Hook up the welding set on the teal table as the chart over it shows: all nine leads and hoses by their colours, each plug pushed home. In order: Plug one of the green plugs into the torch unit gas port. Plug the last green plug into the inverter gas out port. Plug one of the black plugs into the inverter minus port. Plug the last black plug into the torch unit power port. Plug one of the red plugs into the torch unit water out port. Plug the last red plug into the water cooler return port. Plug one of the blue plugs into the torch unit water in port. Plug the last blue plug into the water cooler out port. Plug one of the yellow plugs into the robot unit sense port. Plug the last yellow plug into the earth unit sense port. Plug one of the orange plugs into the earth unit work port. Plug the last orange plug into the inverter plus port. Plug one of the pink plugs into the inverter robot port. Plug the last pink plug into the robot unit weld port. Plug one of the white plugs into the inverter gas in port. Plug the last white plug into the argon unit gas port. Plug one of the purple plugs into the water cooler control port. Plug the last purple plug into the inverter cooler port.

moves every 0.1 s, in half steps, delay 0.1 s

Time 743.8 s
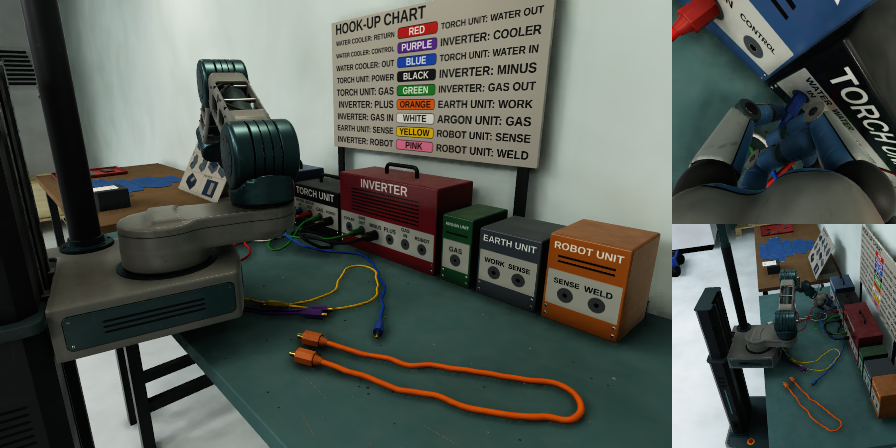C516 R465583569550575542565500424003t500490657i485500626m500511655r523500596e443491490

Rt500509496
Rt500511495
R518500505
R511500502
R506502499
R501504496
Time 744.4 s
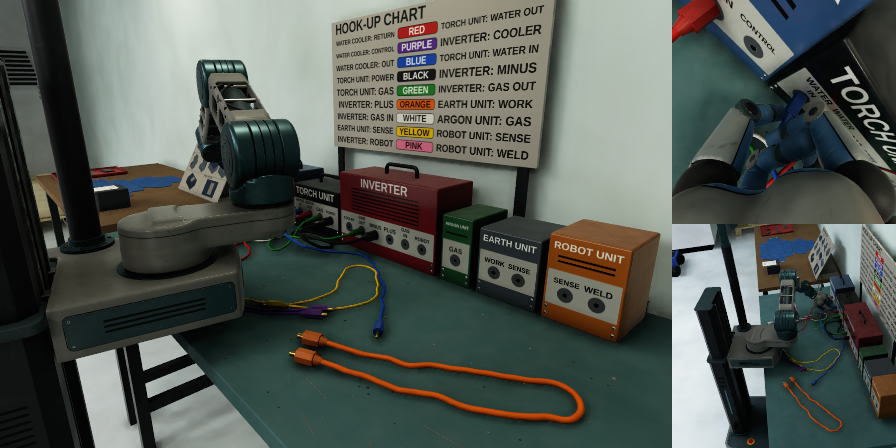C516 R465583569551575542564500423002t500491657i486500627m500512655r523500596e443491490

R502502497501502498500
Rt500502499
R502500497t500503499
R501500498t500504498
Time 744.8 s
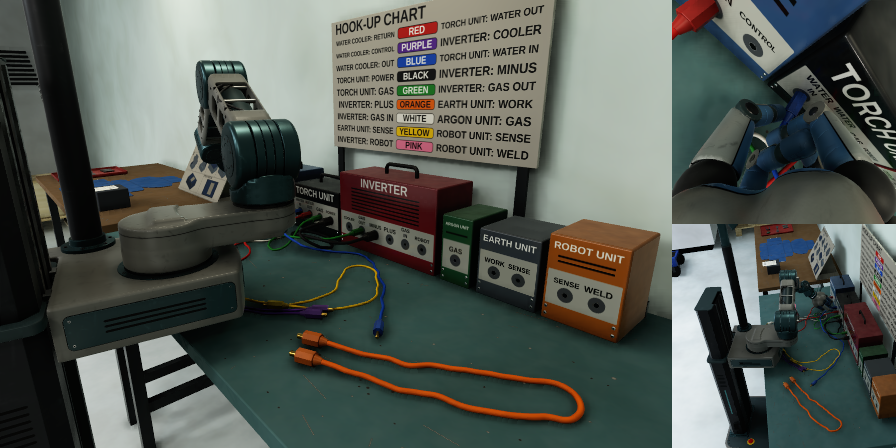C516 R465583569552574542563500423002t500490658i486500627m500511655r523500596e442491490

Rt500506497
Rt500492499m500505500
Rt500492499
Rm500505500
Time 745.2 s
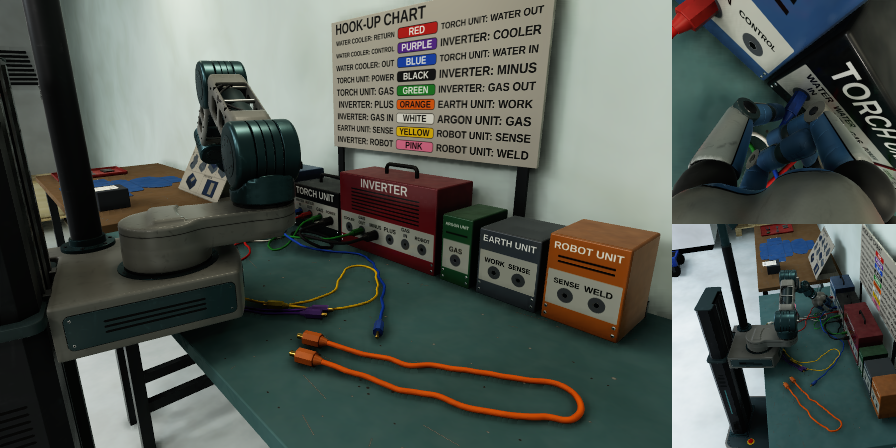C516 R465583569552574542563500423010t500485657i486500627m500514655r523500596e442491490

Rt500490500m500505500
R504502498t500494501m500506500
Rt500497501m500506502
R503500499
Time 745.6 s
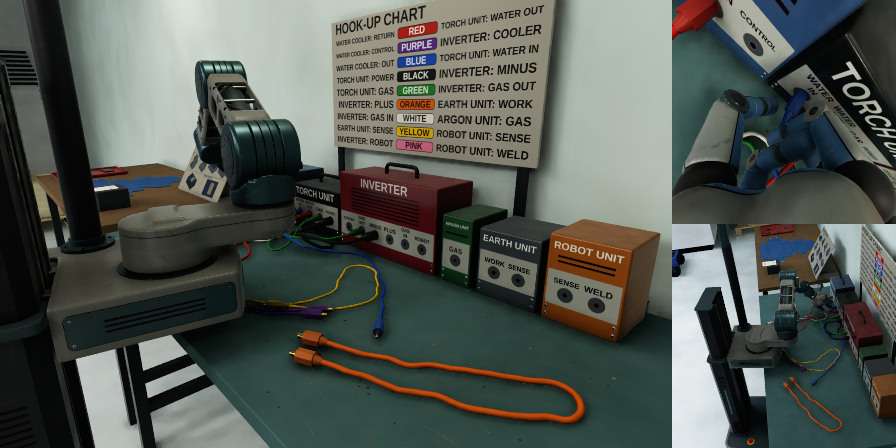C516 R465583569552574542563500423023t500477657i486500628m500519655r523500596e442491490

hold
hold
hold
R494482484
R489462466500496500500
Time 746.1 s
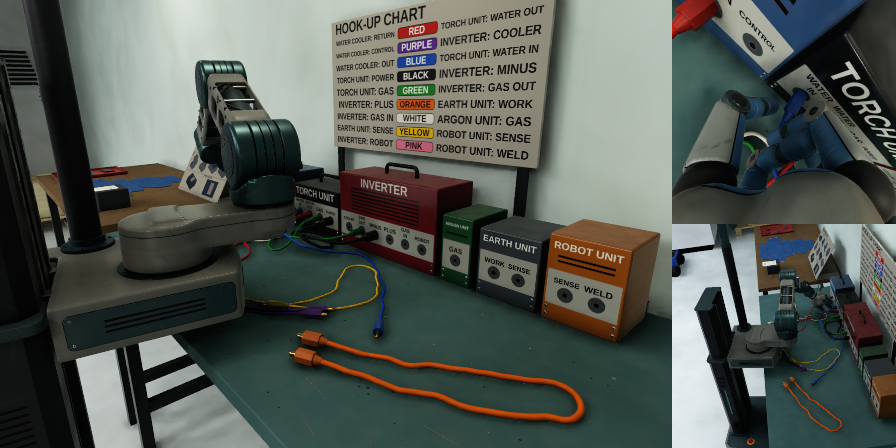C516 R465583569552574542563500423026t500478658i486500628m500522657r523500596e442491490

R495448443500490500500
R504448426500484500500
R517452410500478500500
R526456401500476500500
